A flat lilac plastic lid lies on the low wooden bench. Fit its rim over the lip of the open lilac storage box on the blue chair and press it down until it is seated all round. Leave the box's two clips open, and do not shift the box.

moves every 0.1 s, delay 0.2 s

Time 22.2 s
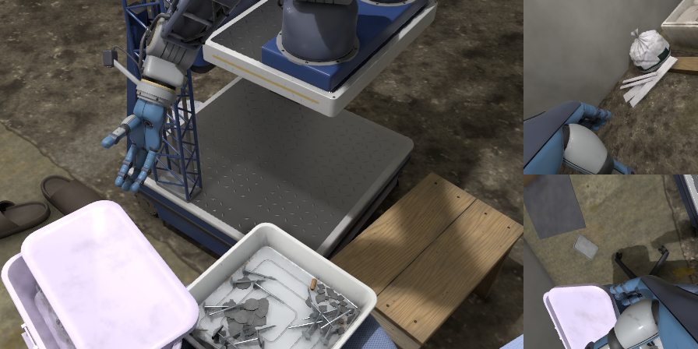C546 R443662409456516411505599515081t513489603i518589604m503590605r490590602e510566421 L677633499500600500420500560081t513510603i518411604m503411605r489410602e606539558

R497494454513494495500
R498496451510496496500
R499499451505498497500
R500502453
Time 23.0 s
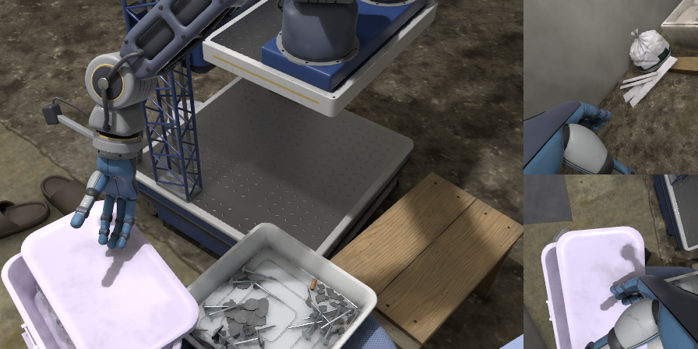C546 R442660372470543415514590541081t513489603i518589604m503590605r490590602e516567418 L677633499500600500420500560081t513510603i518411604m503411605r489410602e606539558

R499509496
R499507500
hold
R500501501
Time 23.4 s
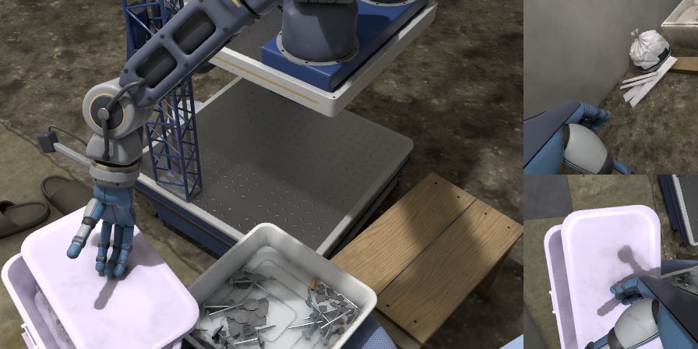C546 R441665365470544415514590541081t513489603i518589604m503590605r490590602e516573415 L677633499500600500420500560081t513510603i518411604m503411605r489410602e606539558

hold
Ri500502499
Rm500502500
R499501498r500501499
R497501496m501503499
R495500493i500503499
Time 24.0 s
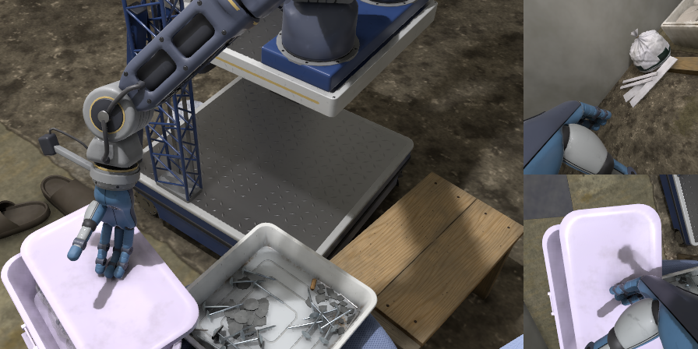C546 R441665365470544415514590541081t513489603i518587605m503588606r490589603e515573415 L677633499500600500420500560081t513510603i518411604m503411605r489410602e606539558

R494500490m501504499
R493501488i500502499m500504500
R493501488m500504500
R493501488i500502499
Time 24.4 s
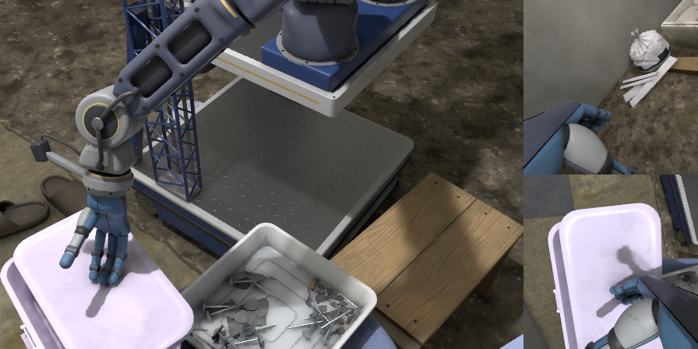C546 R439665362471544415514590541081t513489603i518588605m504589605r490590602e514575414 L677633499500600500420500560081t513510603i518411604m503411605r489410602e606539558

R493501489i500503499
R494501492m500505499r500500501
R495501494
hold
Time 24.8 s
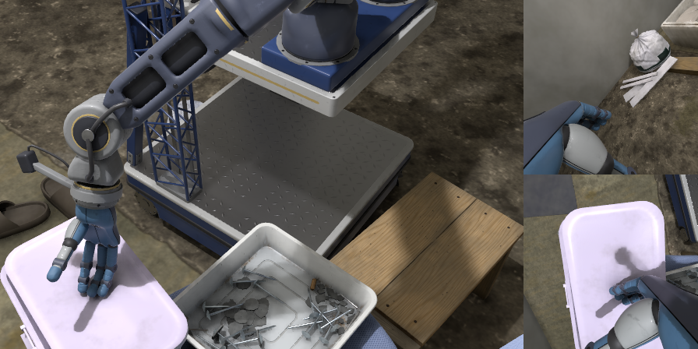C546 R437665357471544415514590542081t513489603i518587605m503588605r490590602e513579412 L677633499500600500420500560081t513510603i518411604m503411605r489410602e606539558

Rm500505499
hold
Rr500500499
hold
R499501499i501502499m500506499
R499500498
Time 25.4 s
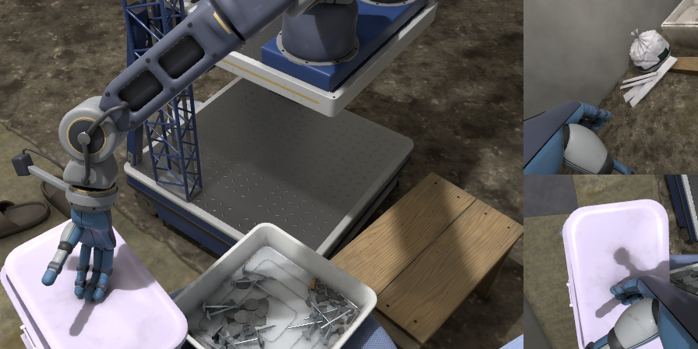C546 R436665356471544415514590542081t513489603i517588604m503589605r490590602e512580412 L677633499500600500420500560081t513510603i518411604m503411605r489410602e606539558

R498499496
R496499494i500502499
R495500494m501504500
R496501495
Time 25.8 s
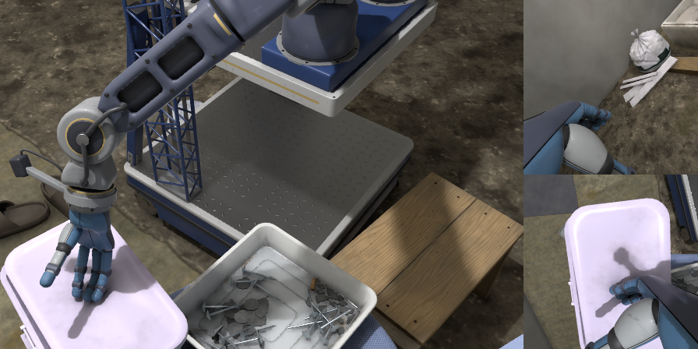C546 R435665355471544415514590542081t513489603i518587605m503591605r490590602e512580411 L677633499500600500420500560081t513510603i518411604m503411605r489410602e606539558

R496501495i500503499m501503500
Rm500502500
hold
hold
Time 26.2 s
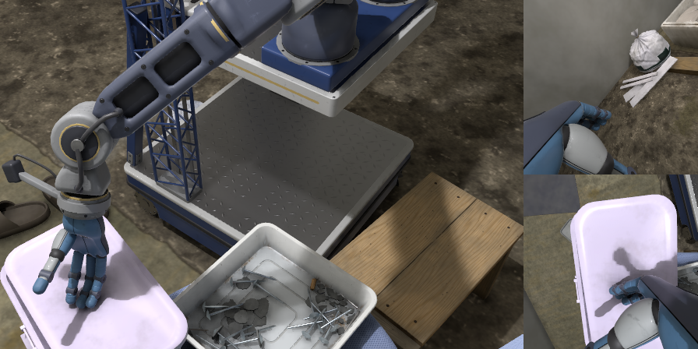C546 R434665352471544415514590542081t513489603i518587605m504591605r490590602e511582411 L677633499500600500420500560081t513510603i518411604m503411605r489410602e606539558

R498500498
R497500497
R496500495m500502499
R496500494
R496500494
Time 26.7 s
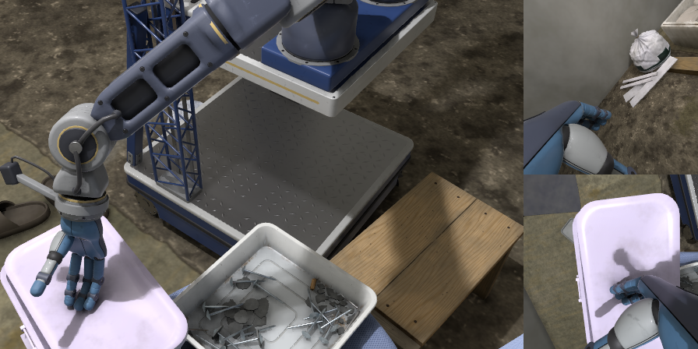C546 R433665351471544415514590541081t513489603i518588605m503591606r490590602e510583410 L677633499500600500420500560081t513510603i518411604m503411605r489410602e606539558

R496500496
hold
Rm501501500
hold
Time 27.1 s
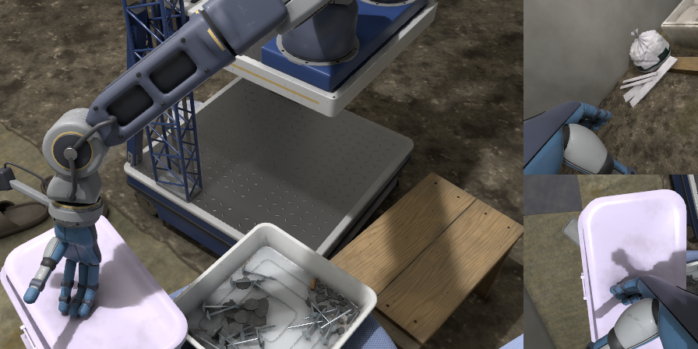C546 R432665349471544415514590541081t513489603i518588605m503590605r490590602e509585410 L677633499500600500420500560081t513510603i518411604m503411605r489410602e606539558

hold
R498500498
R497500497
R496500495
R496500494
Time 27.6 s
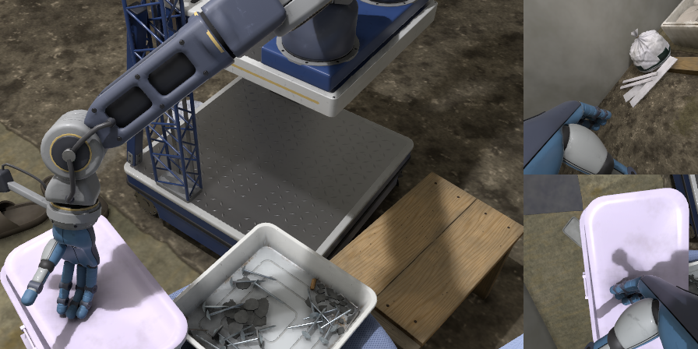C546 R431665348471544415514590541081t513489603i518588605m504590605r490590602e509585410 L677633499500600500420500560081t513510603i518411604m503411605r489410602e606539558

R496500495m499501500
R496500496
Rm499502499
R499500499
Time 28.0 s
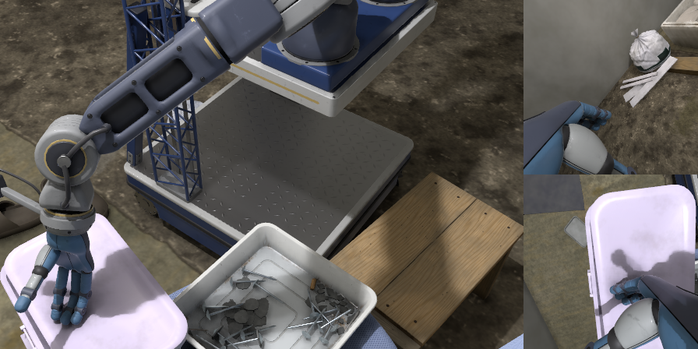C546 R430665346471544415514590541081t513489603i518588605m504589605r490590602e507587409 L677633499500600500420500560081t513510603i518411604m503411605r489410602e606539558

hold
hold
R499500498
R498500496m501502500
R497500495
